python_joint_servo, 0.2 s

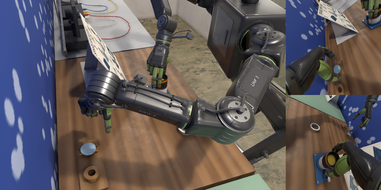R joints 111 26 -118 130 -120 37 -124, 331 22 90, 0 0 -100, 43 90 0, 75, tips 15 2 124, 24 91 125, 6 92 125, -10 40 66, -21 39 59. L joints 75 53 -57 72 103 -83 -50, 548 317 152, 0 0 -100, -41 91 0, 66, tips 15 -6 124, 24 -87 126, 7 -88 125, -10 -40 66, -21 -39 59. Torso joints 358. Base. Camera 464 843 658, -6 -78 -62, -100 8 0
right.servo_j([1.937, 0.461, -2.059, 2.273, -2.103, 0.647, -2.161])
right.gripper.move(0.075)
right.move_thumb(0.015, 0.002, 0.124)
right.move_index(0.024, 0.091, 0.125)
right.move_middle(0.006, 0.092, 0.125)
right.move_ring(-0.010, 0.040, 0.066)
right.move_little(-0.021, 0.039, 0.059)
left.servo_j([1.301, 0.931, -0.992, 1.252, 1.795, -1.444, -0.871])
left.gripper.move(0.066)
left.move_thumb(0.015, -0.006, 0.124)
left.move_index(0.024, -0.087, 0.126)
left.move_middle(0.007, -0.088, 0.125)
left.move_ring(-0.010, -0.040, 0.066)
left.move_little(-0.021, -0.039, 0.059)
torso.move(0.358)
base.move(0.000, 0.000, 0.000)

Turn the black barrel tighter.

right.servo_j([1.937, 0.461, -2.058, 2.273, -2.103, 0.649, -2.158])
right.gripper.move(0.051)
right.move_thumb(0.015, 0.014, 0.124)
right.move_index(0.024, 0.079, 0.125)
right.move_middle(0.006, 0.080, 0.125)
right.move_ring(-0.010, 0.040, 0.065)
right.move_little(-0.021, 0.039, 0.060)
left.move_thumb(0.015, -0.007, 0.124)
left.move_ring(-0.010, -0.041, 0.066)
